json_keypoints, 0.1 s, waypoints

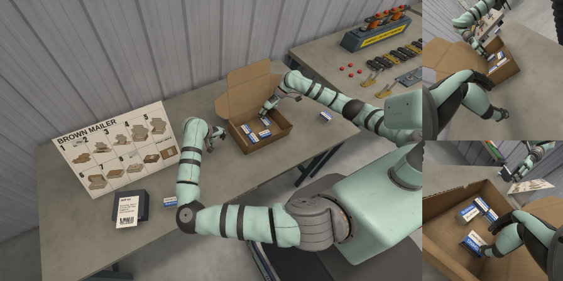R 569 -54 80, 1 0 -100, -2 100 0, 34, tips 13 14 105, 18 60 105, 4 61 105. L 506 260 137, 0 0 -100, -31 95 0, 55, tips 12 -6 104, 18 -73 105, 4 -73 105. Base. Camera 59 495 896, 51 -24 -83, -45 -89 -2
{"right": {"points": [568.1, -54.3, 200.0, 569.3, -81.0, 79.9, 568.3, -26.8, 80.1], "thumb": [13.1, 13.9, 104.7], "index": [17.7, 60.4, 105.5], "middle": [4.4, 60.8, 104.8]}, "left": {"points": [505.2, 260.3, 256.6, 494.2, 295.5, 136.5, 517.2, 224.5, 136.7], "thumb": [12.4, -5.7, 104.5], "index": [18.0, -72.8, 105.1], "middle": [3.7, -72.9, 105.0]}, "base": [0.0, 0.0, 0.000]}

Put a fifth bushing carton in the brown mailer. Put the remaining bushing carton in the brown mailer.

{"right": {"points": [559.7, -72.4, 240.0, 560.5, -103.3, 119.9, 559.2, -40.3, 120.2], "thumb": [13.1, 10.5, 104.7], "index": [17.7, 67.1, 105.4], "middle": [4.3, 66.5, 104.8]}, "left": {"points": [492.1, 300.6, 256.6, 477.8, 334.9, 136.5, 506.7, 265.6, 136.7], "thumb": [12.5, -5.1, 104.4], "index": [17.9, -73.0, 105.1], "middle": [3.7, -72.7, 105.1]}, "base": [0.4, -0.1, 0.001]}
